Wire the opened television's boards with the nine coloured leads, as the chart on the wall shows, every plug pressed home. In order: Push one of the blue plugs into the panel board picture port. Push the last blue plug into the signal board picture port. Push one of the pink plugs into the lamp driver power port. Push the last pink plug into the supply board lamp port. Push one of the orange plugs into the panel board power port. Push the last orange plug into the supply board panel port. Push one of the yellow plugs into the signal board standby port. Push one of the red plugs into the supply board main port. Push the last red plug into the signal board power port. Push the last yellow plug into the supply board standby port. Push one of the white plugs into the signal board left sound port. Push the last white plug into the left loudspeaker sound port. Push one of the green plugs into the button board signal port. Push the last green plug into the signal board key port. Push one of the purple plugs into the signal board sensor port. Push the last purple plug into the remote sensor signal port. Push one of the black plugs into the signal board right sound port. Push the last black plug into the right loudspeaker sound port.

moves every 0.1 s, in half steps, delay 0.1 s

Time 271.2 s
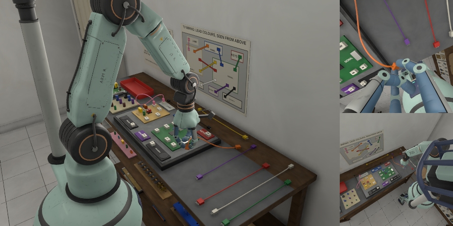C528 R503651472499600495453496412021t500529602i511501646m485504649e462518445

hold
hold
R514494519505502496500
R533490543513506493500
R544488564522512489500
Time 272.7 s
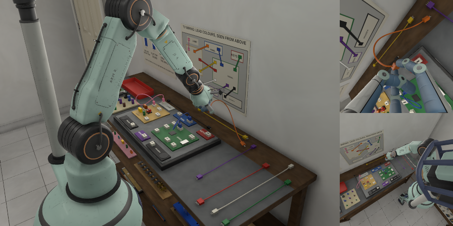C528 R531644528539582542439557445021t500529602i511501646m485504649e468527460

R483500626526502478500
R462510619527506483500
R443520608527512490500
R421528585524518495500
R405534556517520500500
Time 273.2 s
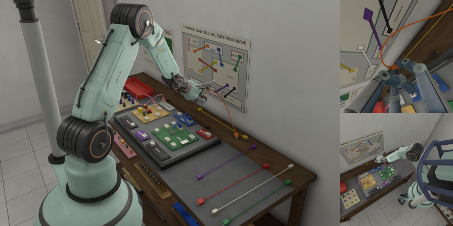C528 R526645558553564555446576464021t500528602i511501646m485504649e466538478

R408542527508518501500
R420548506498512501500
R448548496494504499500
R471546494493500500500
R489532495
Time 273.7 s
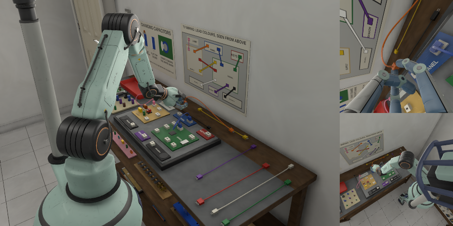C528 R503657568561560552442579478021t500529602i511501646m485504649e454545491

R497510500
hold
hold
hold
hold
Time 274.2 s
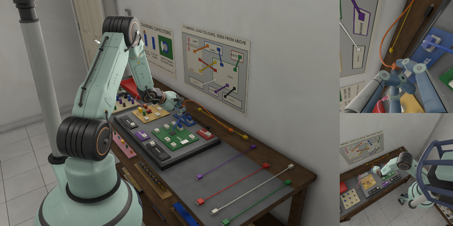C528 R501661567561561551442578476021t500528602i511501646m485504649e454547493

hold
R501500502
hold
hold
hold
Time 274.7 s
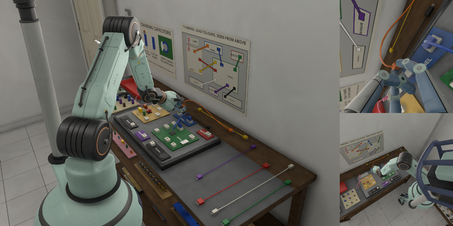C528 R501661567561561551442578476021t500529602i511501646m485504649e454548493

R488502494498500501500
R477506489
R473506487498500501500
R478506486
R487504492498500501500
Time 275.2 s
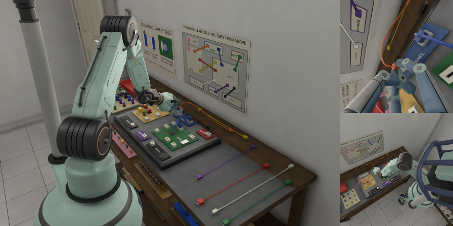C528 R497662565560562550441577475021t500529602i511501646m485504649e452547493

hold
hold
hold
hold
R499500498501500502500
R499500498503498500500
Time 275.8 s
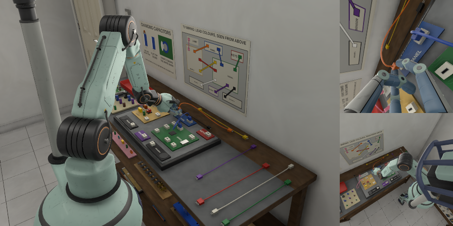C528 R496663565560563550441576475021t500529602i511501646m485504649e452546493

hold
R498502501503500500500
R498504504
R499508506
R500508507
